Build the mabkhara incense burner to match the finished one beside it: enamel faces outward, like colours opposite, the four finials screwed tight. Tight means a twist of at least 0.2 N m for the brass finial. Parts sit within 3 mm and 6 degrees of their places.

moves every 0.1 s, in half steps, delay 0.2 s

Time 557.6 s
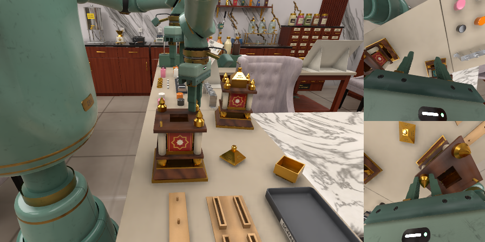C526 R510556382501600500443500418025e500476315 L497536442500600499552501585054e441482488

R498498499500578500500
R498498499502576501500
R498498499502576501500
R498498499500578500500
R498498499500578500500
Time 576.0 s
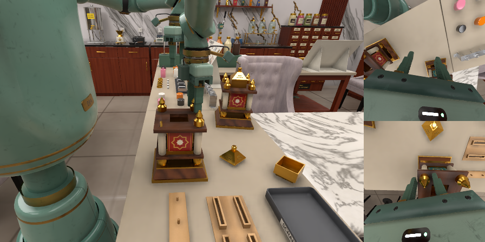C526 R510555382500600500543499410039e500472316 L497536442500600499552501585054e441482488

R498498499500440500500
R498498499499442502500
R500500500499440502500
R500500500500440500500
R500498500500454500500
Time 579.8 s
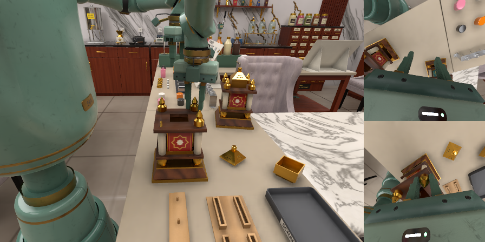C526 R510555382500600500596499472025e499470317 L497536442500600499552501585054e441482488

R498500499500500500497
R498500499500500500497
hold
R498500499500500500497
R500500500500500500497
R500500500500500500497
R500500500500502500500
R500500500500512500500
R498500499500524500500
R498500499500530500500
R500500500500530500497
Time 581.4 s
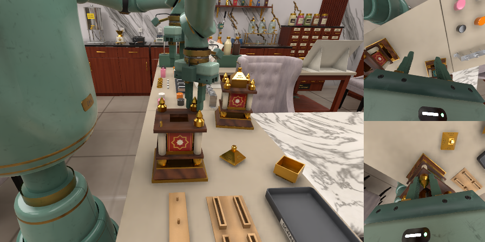C526 R510555382500600499578500438025e499471317 L497536442500600499552501585054e441482488

R500498500500530500500
R500498500500530500497
R500498500501530498500
R500498500501530498500
R498498499500528500500
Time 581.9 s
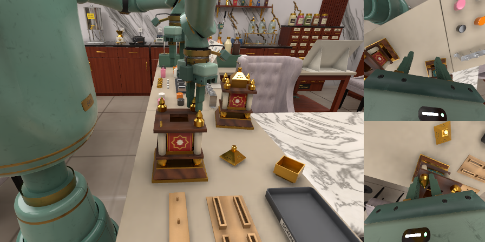C526 R510555382500600500557500418025e499472317 L497536442500600499552501585054e441482488

R498498499500530500500
R498498499500530500500
R500498500500530500500
R500498500500528500500
R500498500500516500500
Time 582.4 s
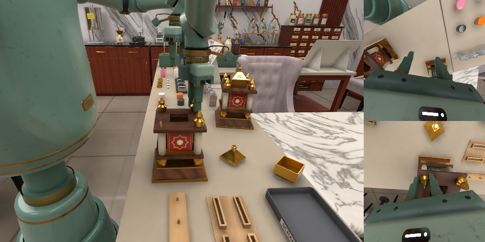C526 R510555382500600500531500405025e500473316 L497536442500600499552501585054e441482488

hold
hold
R498498499500506500500
R498498499500532500497
R498498499500558500500
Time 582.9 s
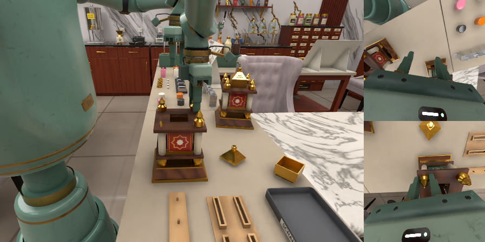C526 R510555382500600500522500403025e500473316 L497536442500600499552501585054e441482488

R498498499500570500500
R498498499500572500500
R500498500500572500500
R500498500501572498500
R498498499501572498500
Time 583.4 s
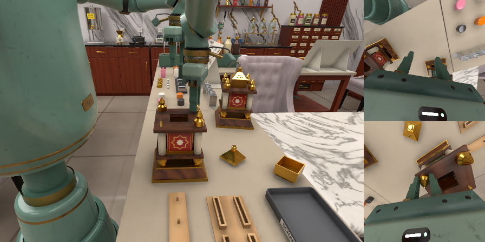C526 R510556382500600500461500408025e500475315 L497536442500600499552501585054e441482488

R498498499500572500500
R498498499500572500500
R498498499500572500500
R498498499500574500500
R498498499500572500497
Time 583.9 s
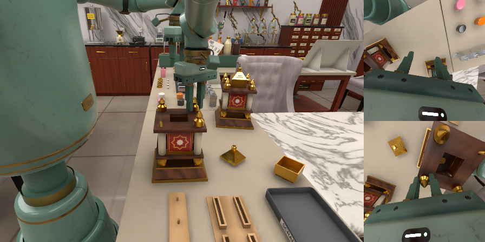C526 R510556382500600499410500456025e500477314 L497536442500600499552501585054e441482488

R498498499500572500497
R498498499500572500497
R498498499500566500500
R498498499500540500497
R500498500500514500500
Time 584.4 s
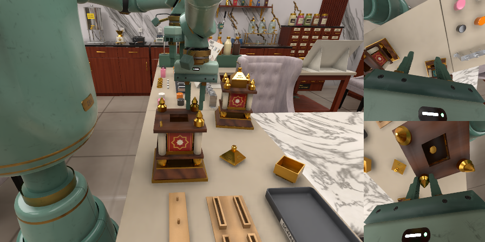C526 R510556382500600499402500522025e500480314 L497536442500600499552501585054e441482488

R500498500500502500497
hold
R500500500500500500514
hold
hold
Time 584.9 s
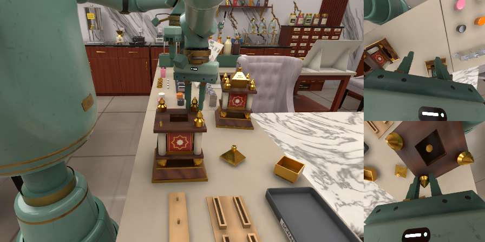C526 R510556382500600499404500528039e500480314 L497536442500600499552501585054e441482488

hold
hold
R498498499
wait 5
R500500500500486500500
R500500500500462500500
R498498499500444500500
R498498499500440500500
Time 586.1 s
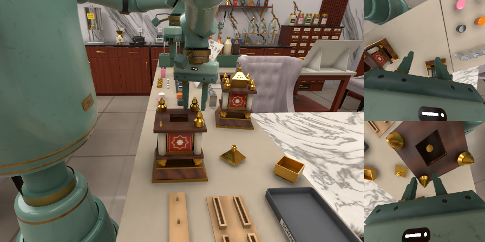C526 R510556382500600499402500519039e500479314 L497536442500600499552501585054e441482488

R500500500500440500500
R500500500500442500500
R500498500500440500500
R497498501500440500500
R497500501500440500500
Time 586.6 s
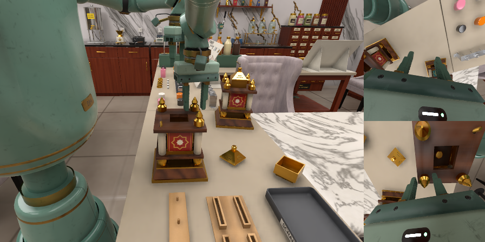C526 R510556382500600499407500463039e500477315 L497536442500600499552501585054e441482488

R498500499500440500500
R500498500500440500500
R500498500499440502500
R500500500500440500500
R498500499500442500500
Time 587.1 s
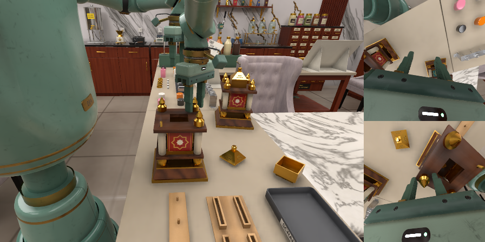C526 R510556382500600499443500418039e500475316 L497536442500600499552501585054e441482488

R499498497500440500500
R501498498500440500500
R500500500500440500500
R500500500500442500500
R500498500500442500500
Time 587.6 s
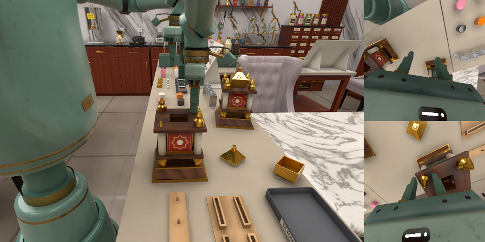C526 R510556382501600499498499400039e500473316 L497536442500600499552501585054e441482488

R498498499500440500500
R497498501500440500500
R499500502500440500500
R500500500500440500500
R499500497499440502500
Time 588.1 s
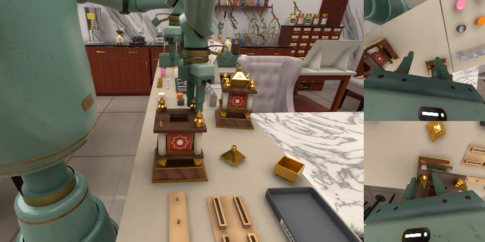C526 R510555382501600500552499415039e499472317 L497536442500600499552501585054e441482488

R498498499499442502500
R500498500500440500500
R500498500500440500500
R498500499500454500500
R498500499
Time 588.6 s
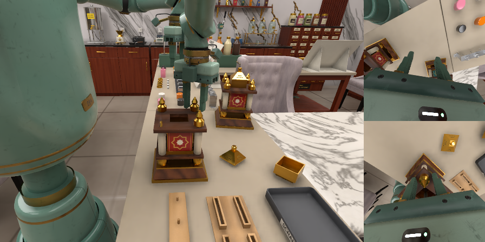C526 R510556382501600499591499458039e499470317 L497536442500600499552501585054e441482488

R500498500500496500500
R500498500
hold
hold
hold
hold
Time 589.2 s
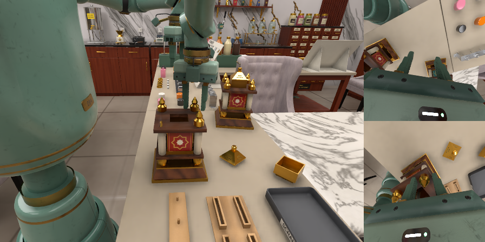C526 R510555382501600499596499472039e499470317 L497536442500600499552501585054e441482488

R498500499500500500497
R498500499500500500497
R500500500500500500497
hold
R498498499500500500497
hold
R500498500500500500497
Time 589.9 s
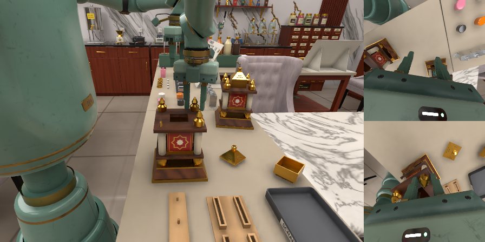C526 R510556382501600499596499472030e499470317 L497536442500600499552501585054e441482488

R500500500
R498500499500500500497
hold
R498500499500500500497
hold
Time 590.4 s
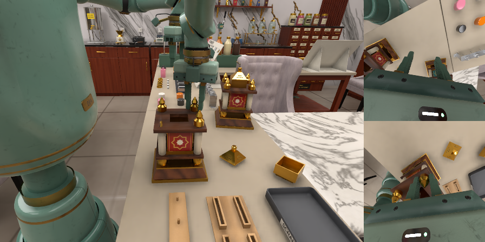C526 R510556382500600499596499472025e499470317 L497536442500600499552501585054e441482488

hold
hold
hold
R500500500
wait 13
R500498500501518498500
R500498500501550498500
R500500500500570500500
R500500500500576500500
R500498500501578498500
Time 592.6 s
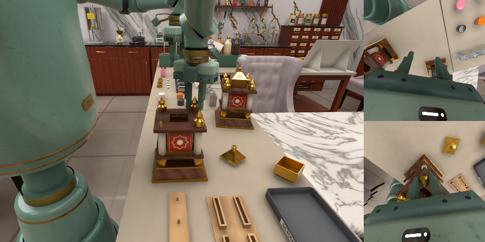C526 R510556382500600499582499443025e499471317 L497536442500600499552501585054e441482488

R498498499501578498500
R498498499500578500500
R498498499500576500500
R498498499500576500500
R498498499500578500500
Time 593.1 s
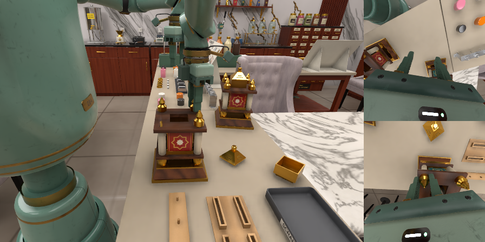C526 R510556382501600499521499402025e500473316 L497536442500600499552501585054e441482488

R498498499500578500500
R498498499500576500500
R498498499500578500500
R498498499500578500500
R498498499500578500500
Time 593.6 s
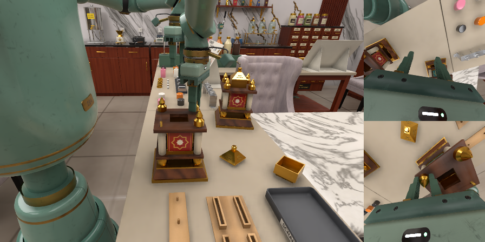C526 R510556382500600499449499414025e500475316 L497536442500600499552501585054e441482488

R498498499500578500500
R498498499500578500500
R498498499500578500500
R498498499500566500500
R498498499500546500500
